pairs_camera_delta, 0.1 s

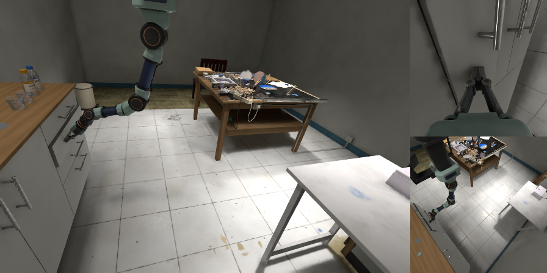R -848 18 1158, -76 64 14, 59 57 57, 0. Base. Camera 1368, 11 -86 -51

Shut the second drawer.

position x=-2 y=+0 z=-1 grip=+1 | base forward=+0 left=+0 turn_left=+0.0
